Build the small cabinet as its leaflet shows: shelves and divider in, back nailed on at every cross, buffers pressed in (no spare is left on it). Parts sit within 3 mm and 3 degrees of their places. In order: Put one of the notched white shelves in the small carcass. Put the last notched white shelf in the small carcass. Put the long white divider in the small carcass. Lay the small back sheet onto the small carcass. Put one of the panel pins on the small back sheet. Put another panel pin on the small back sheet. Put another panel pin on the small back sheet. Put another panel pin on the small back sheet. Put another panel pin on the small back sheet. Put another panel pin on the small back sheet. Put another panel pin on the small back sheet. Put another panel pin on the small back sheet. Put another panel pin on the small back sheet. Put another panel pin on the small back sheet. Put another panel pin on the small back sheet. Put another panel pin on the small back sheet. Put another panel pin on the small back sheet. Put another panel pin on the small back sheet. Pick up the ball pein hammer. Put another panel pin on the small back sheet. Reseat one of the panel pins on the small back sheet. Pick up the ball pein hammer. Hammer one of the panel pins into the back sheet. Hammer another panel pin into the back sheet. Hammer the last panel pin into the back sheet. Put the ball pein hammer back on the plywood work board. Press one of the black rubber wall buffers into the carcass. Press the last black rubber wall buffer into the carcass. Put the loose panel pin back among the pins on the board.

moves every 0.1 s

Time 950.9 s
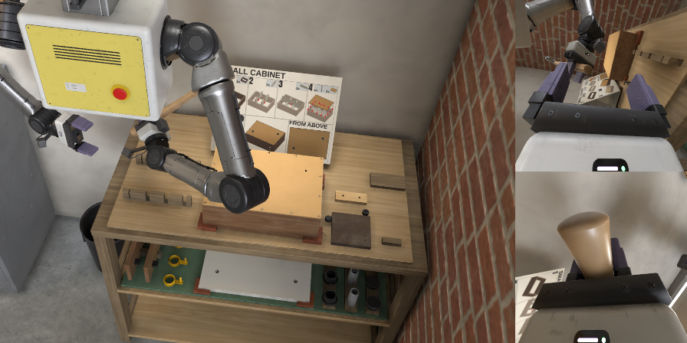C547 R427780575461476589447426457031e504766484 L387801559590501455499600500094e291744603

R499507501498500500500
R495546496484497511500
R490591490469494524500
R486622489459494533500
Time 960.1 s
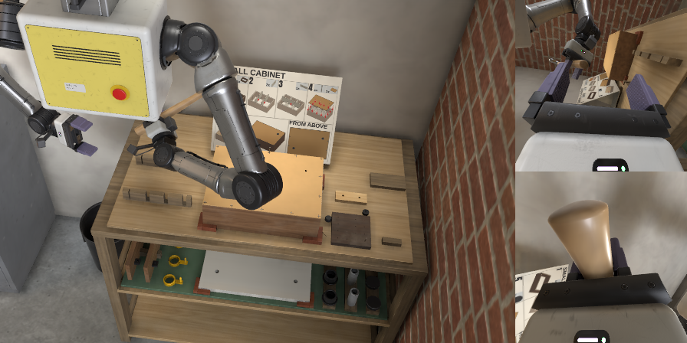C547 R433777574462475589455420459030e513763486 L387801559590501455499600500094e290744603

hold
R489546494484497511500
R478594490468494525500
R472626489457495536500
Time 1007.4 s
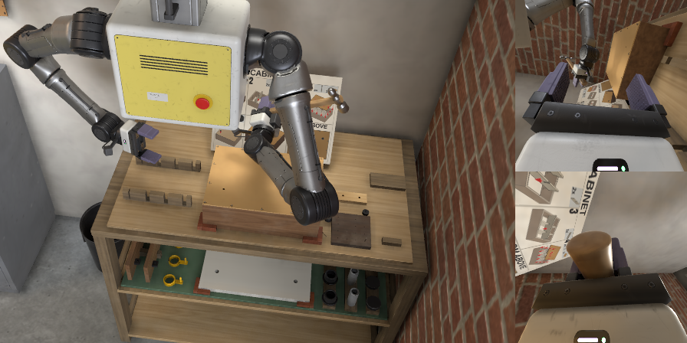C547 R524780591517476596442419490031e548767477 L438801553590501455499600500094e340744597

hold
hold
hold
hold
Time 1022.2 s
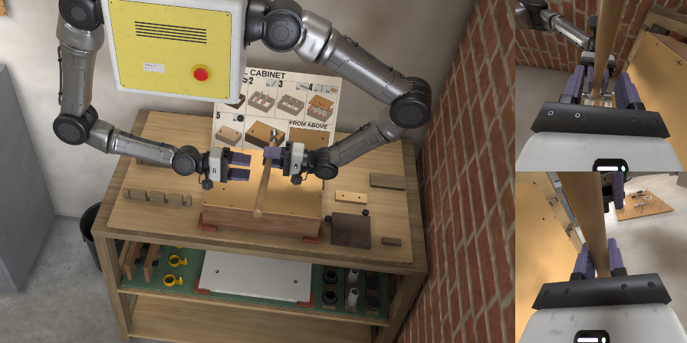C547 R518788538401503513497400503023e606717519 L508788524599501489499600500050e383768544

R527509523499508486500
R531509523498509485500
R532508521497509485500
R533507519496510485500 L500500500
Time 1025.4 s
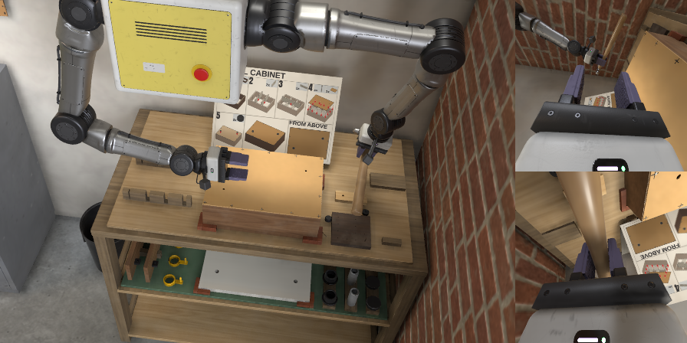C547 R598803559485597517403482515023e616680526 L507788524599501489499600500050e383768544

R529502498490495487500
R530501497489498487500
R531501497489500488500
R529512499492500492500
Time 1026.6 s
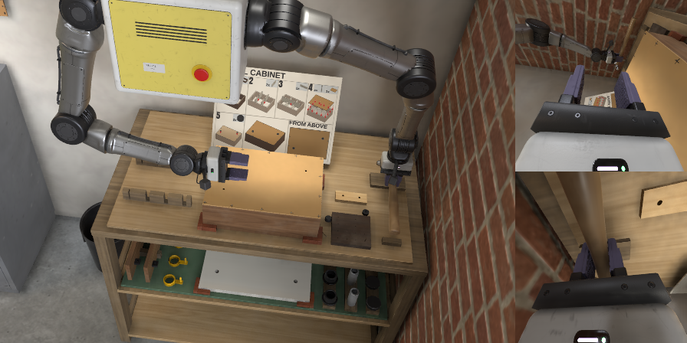C547 R627837559504600496401505512023e609713540 L507788524599501489499600500050e383768544

R505529501500500499500
R503516500
R502506500
hold
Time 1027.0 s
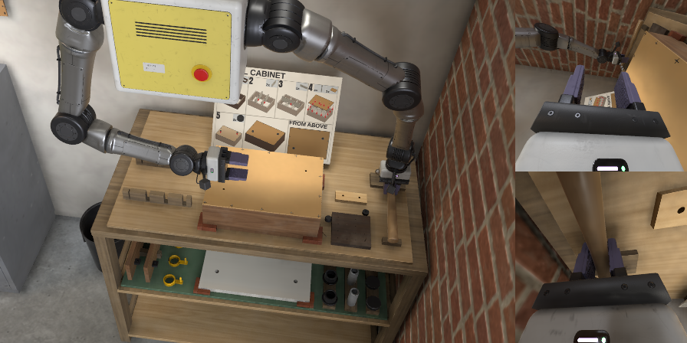C547 R628845559505600495401505512023e605723541 L507788524599501489499600500050e383768544

hold
hold
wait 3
R501497500
hold
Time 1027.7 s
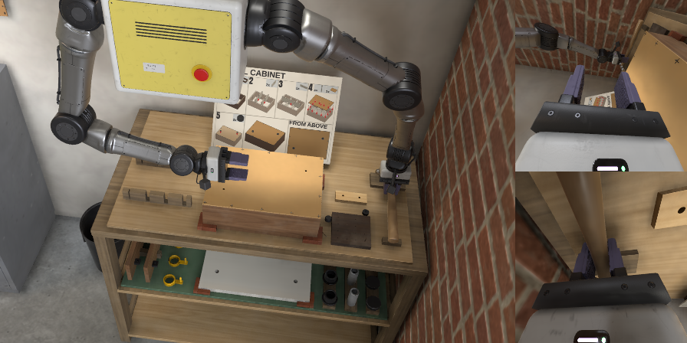C547 R628845559505600495401505512023e605722541 L507788524599501489499600500050e383768544

hold
hold
R501499501
R501500501
R501502501
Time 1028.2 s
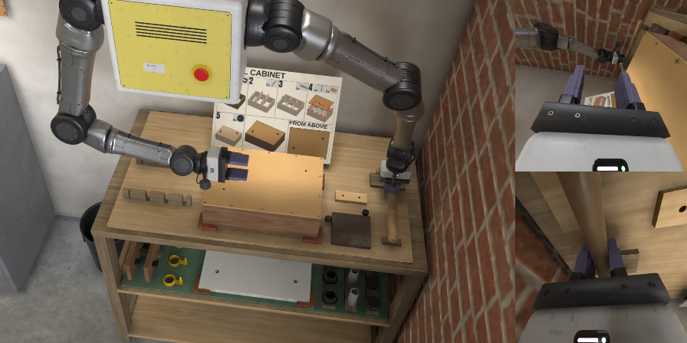C547 R628845560505600495401505512023e605722541 L507788524599500489499600500050e383768544

R501504501501499501500
R501504501
R502504501
R501503502
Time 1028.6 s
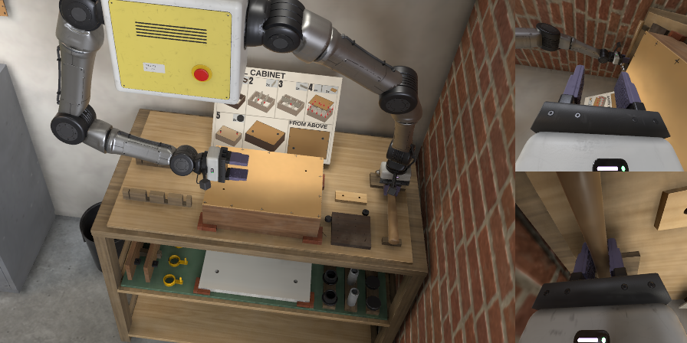C547 R628847560504600496401504511023e603725541 L507788524599500489499600500050e383768544

R500503501
R501502500
R502501500
R502501501
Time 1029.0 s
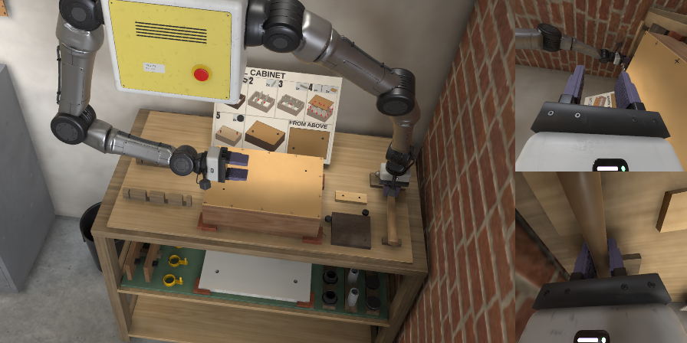C547 R628848560504600496401504511023e602727541 L507788524599500489499600500050e383768544

R500501501
R500502500
R501501500
R501501500
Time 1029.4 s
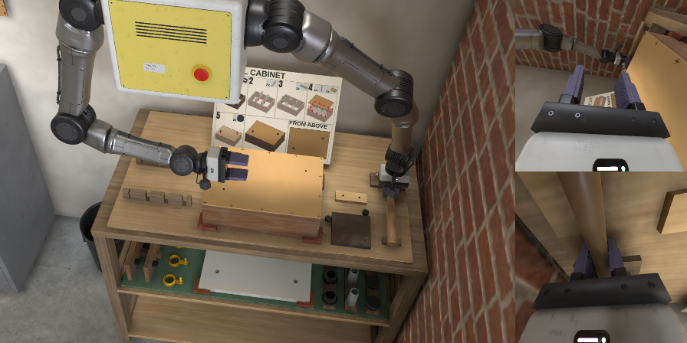C547 R628850560504600496401504511023e601728541 L507788524599501489499600500050e383768544

hold
R501500500
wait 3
R501500500
hold
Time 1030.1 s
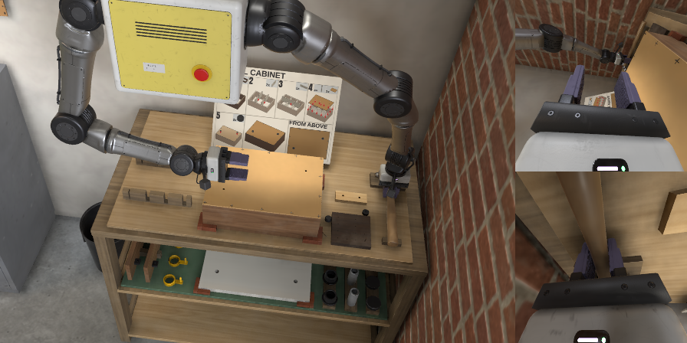C547 R628850560504600496401505511023e601729541 L507788524599500489499600500050e383768544

hold
R500500500
hold
hold
R500500500500500500517
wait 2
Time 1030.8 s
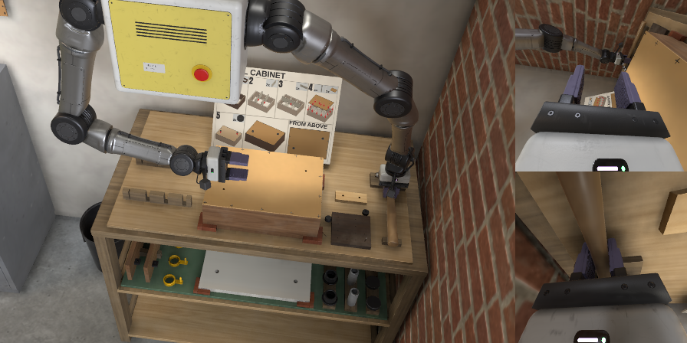C547 R628850560504600496401505511023e601729541 L507788524599500489500600500050e383768544

hold
hold
hold
hold
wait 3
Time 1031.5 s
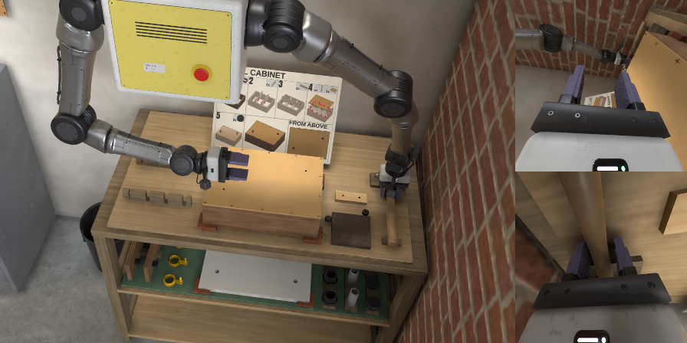C547 R628850560504600496401505511040e601729541 L507788524599500489500600500050e383768544

R499501500
R499502500
hold
hold
hold
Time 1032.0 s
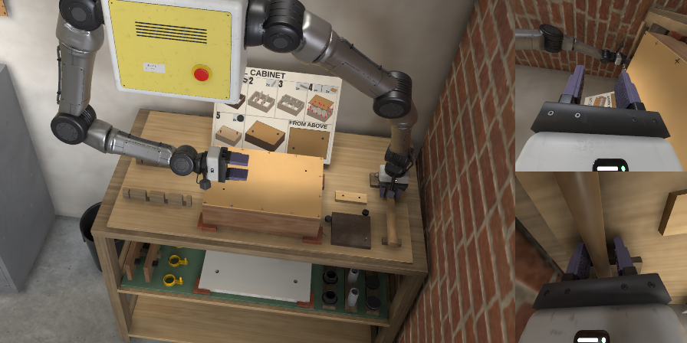C547 R628850560504600496401505511040e600730541 L507788524599500489499600500050e383768544

R500492500
R500484500
R500475501
R497472499
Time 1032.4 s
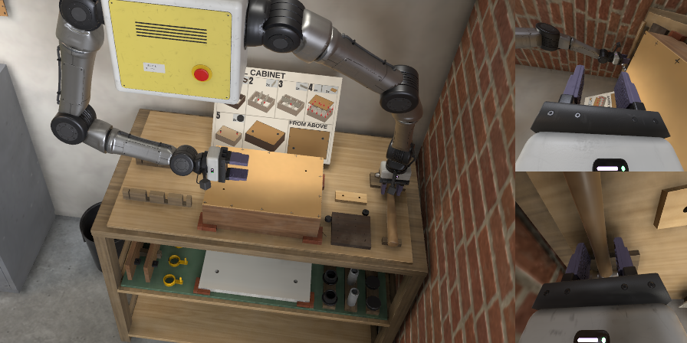C547 R628845560505600496401505511040e604723541 L507788524599500489500600500050e383768544

R489476492501500501500
R481483484501500502503
R475492478501500502500e507482497
R475497479501500502494
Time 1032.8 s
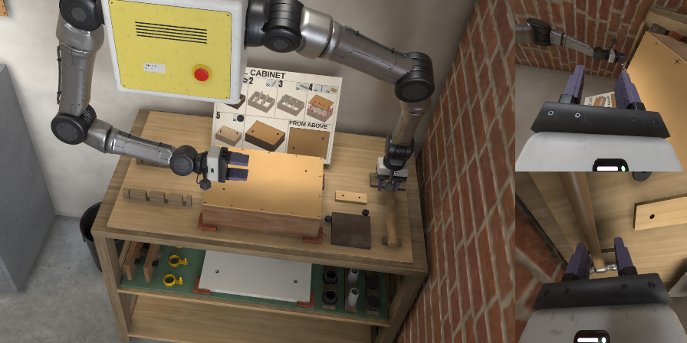C547 R622837555503600497401503511041e610712539 L507788524599500489500600500050e383768544

R475502479501500502500
R475505477500500502487
R474506477
R476505479501500501496
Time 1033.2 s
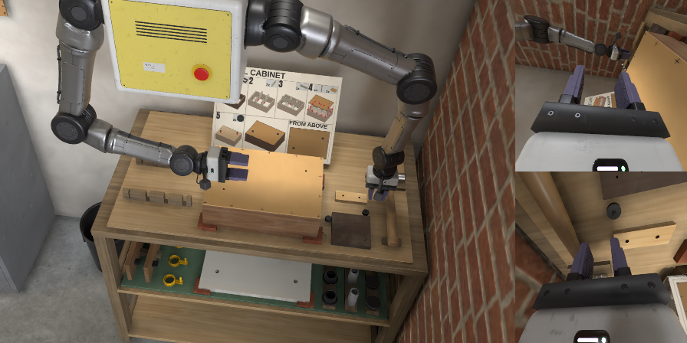C547 R612839546501600498401501511030e610712535 L507788524599500489500600500050e383768544

R481504483501500501500
R487503488
R493502495
hold
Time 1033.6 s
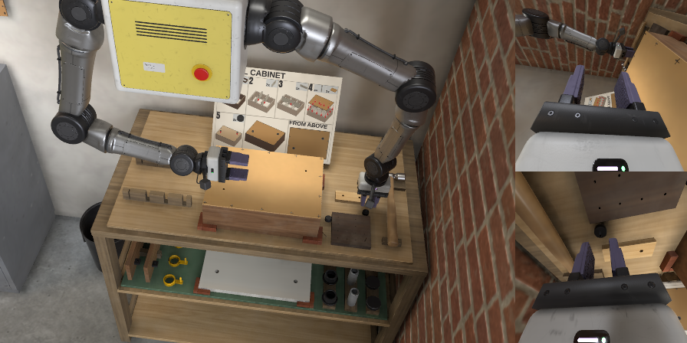C547 R605840541500600499401500511027e609713529 L507788524599500489500600500050e383768544

hold
R500500500
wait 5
R501505501500500500493
R501510501500500500489
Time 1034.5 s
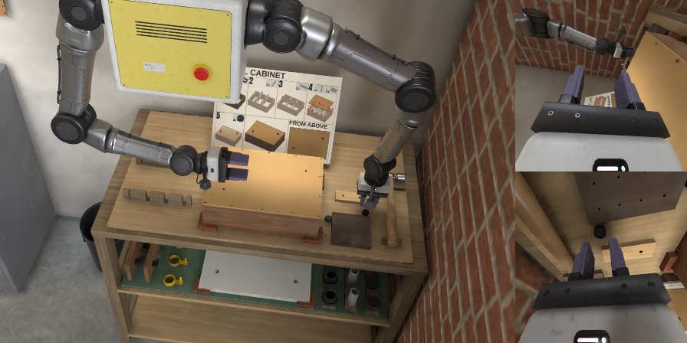C547 R606841541500600499401500511027e609714529 L507788524599500489500600500050e383768544

R500515502
R500516501500500500487
R500515500
R501511500
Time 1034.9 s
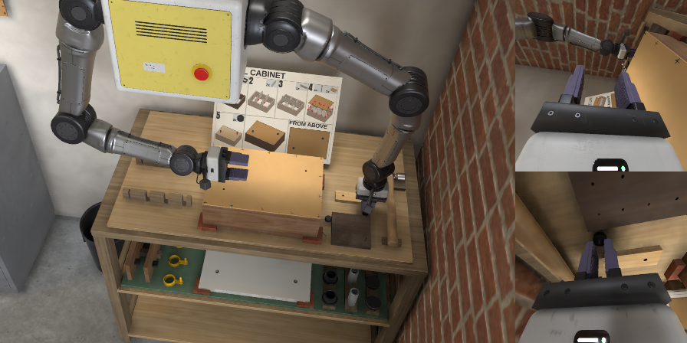C547 R606847541500600499401500511014e606720532 L507788524599501489499600500050e383768544

R501508500
R501505500
hold
R500501500501500500486
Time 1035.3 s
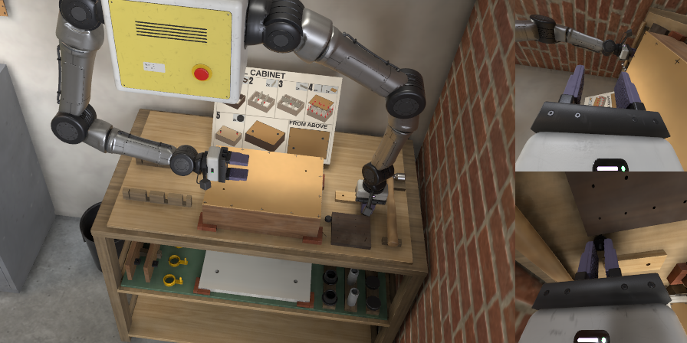C547 R606849541500600499401500511014e605722533 L507788524599500489500600500050e383768544

hold
R500501500500500500500
hold
hold
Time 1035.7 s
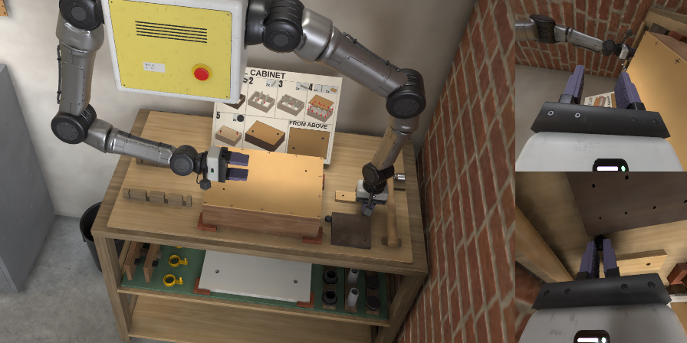C547 R606849541500600499401500511007e605722533 L507788524599500489500600500050e383768544

hold
hold
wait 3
R499491499
R499480499
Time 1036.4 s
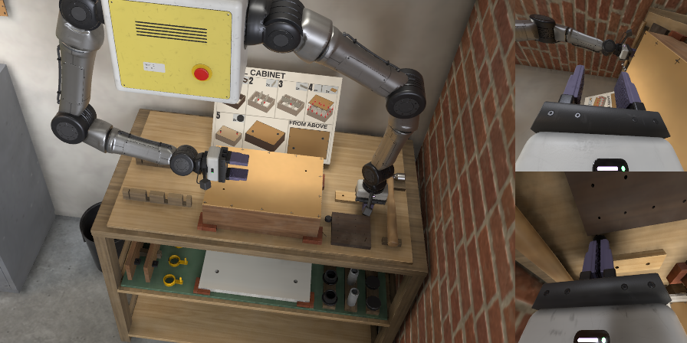C547 R605848541500600499401500511004e605721532 L507788524599500489499600500050e383768544

R496467499500500502500
R492460499501500505500
R488457498501500508500
R486456496501500509500
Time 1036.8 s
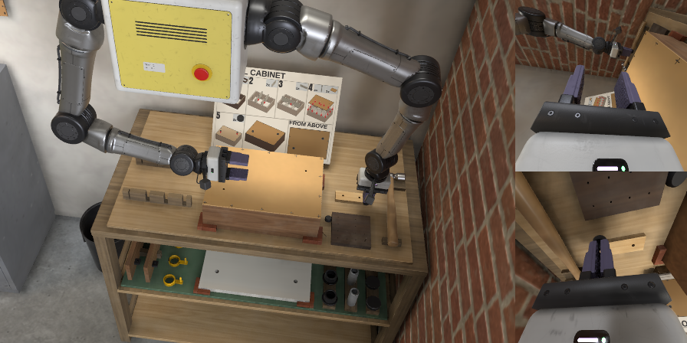C547 R604835541496600500401496511004e611706529 L507788524599500489500600500050e383768544

R484456496501500509500
R483459496501500509500
R484471496501500509500
R485483497501500509500
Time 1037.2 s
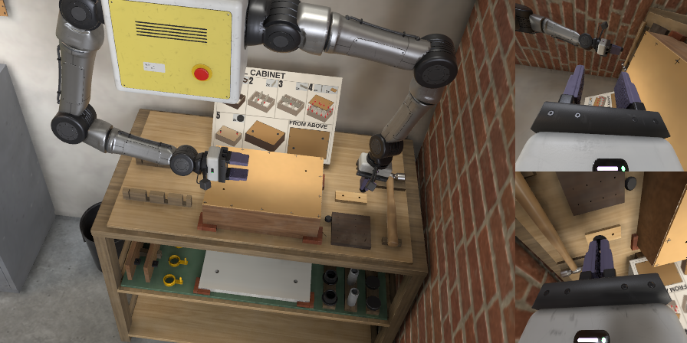C547 R597817539483598501402483511004e615691528 L507788524599500489500600500050e383768544

R486489497500500508500
R488490498500500507500
R489490498501500507500 L500500500500500500496
R487489497501500508500
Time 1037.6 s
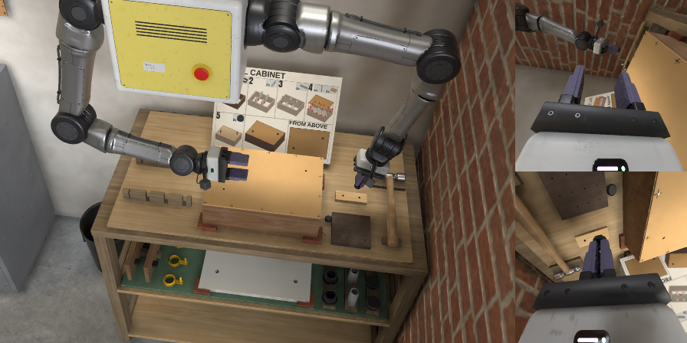C547 R592813539473596502404473511004e615688527 L507788524599500489500600500050e383768544

R484487497501500510500
R482486497501500510500
R484487498501500509500 L500500500500500500496
R488490499501500507500
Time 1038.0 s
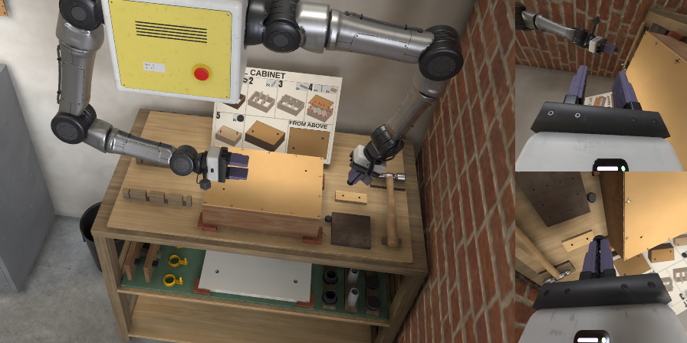C547 R586808537462592503408462511004e615685526 L507788524599500489500600500042e383768544

R491493499501500506500
R492494498501500505500
R493494498500500505500
R493494499500500504500
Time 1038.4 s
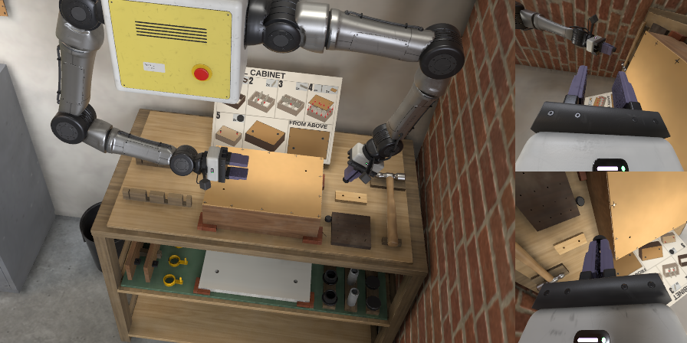C547 R582805537454589504412454510004e616683526 L507788524599500489500600500042e383768544

R493493499501500504500
R493493498501500504500
R493494498501500504500e499497497 L500500500500500500496
R492495498501500505500
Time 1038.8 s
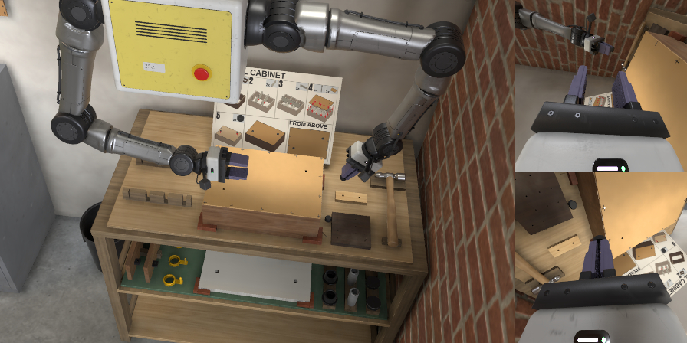C547 R580802536450586505414450510004e616682525 L507788524599500489500600500042e383768544

R490496499501500506500
R491495497500500506500e499500493 L500499500500500500506e500498500
R491496498501500505500 L500500500500500500514
R490495498501500505500
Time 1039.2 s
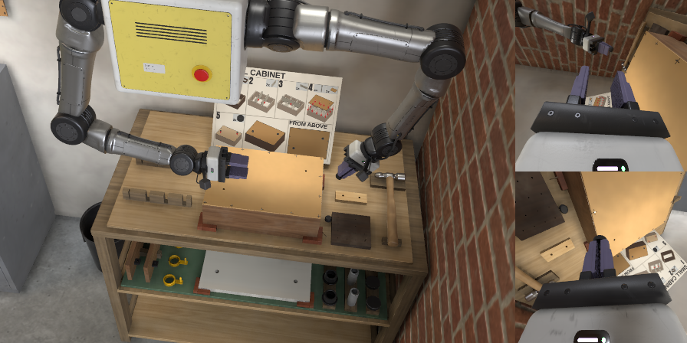C547 R576800536444583505418444509004e615682523 L507788524599500489499600500038e382768544

R489495498500500506500
R492495498500500505500 L500500501500500500496
R496497499
hold
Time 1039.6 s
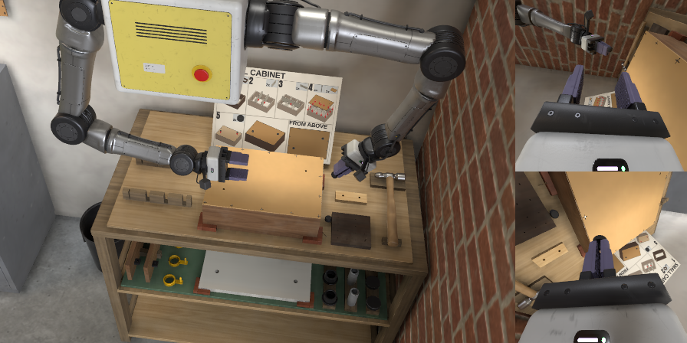C547 R573798535438579506422438509004e615682521 L507788524599500489500600500052e382768544

hold
hold
hold
hold
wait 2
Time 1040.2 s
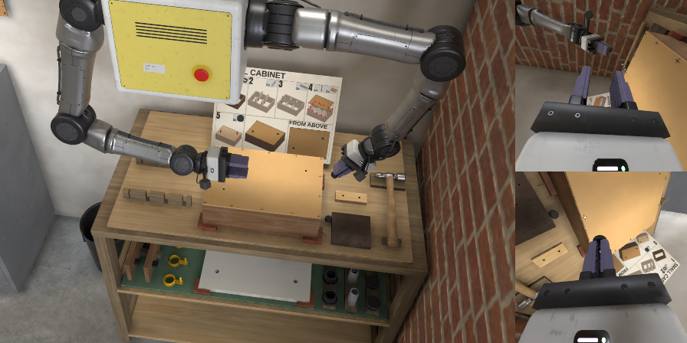C547 R573798535438578506422438509004e615682521 L507788524599500489500600500034e382768544

R499500499498499498500
R499500498496498496500
R500501497494497493500
R501501497494497491500
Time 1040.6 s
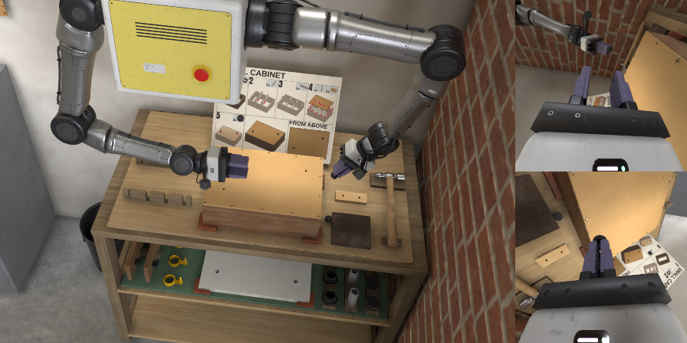C547 R572798534442582500419443510004e615682521 L507788524599500489500600500034e382768544

R501501498495498491500
R501501498497499493500
R501500498498499494500
R500500498498499494500
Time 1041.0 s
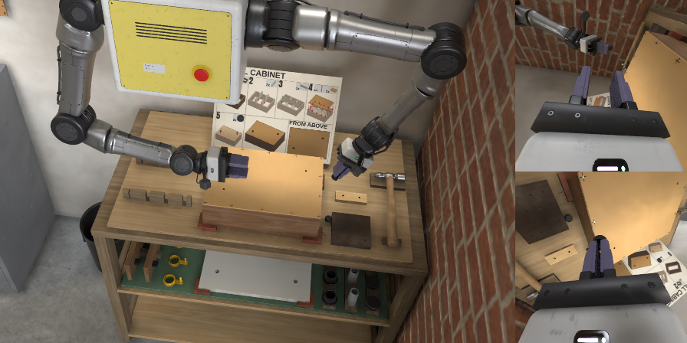C547 R573799533450587495413451510004e615680522 L507788524599500489500600500034e382768544

R500500499498499495500
R500500499499500495500
R498500499500500496500
R495499498501501497500
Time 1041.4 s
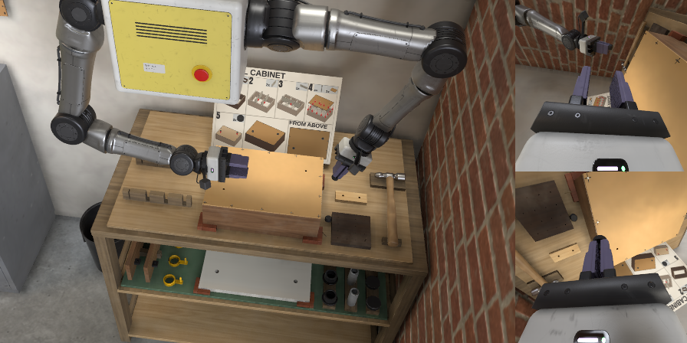C547 R572799533458590493410458511004e615680522 L507788524599500489500600500034e382768544

R493499499
R492498499501501499500
R492499498501500499500
R492499498502501499500
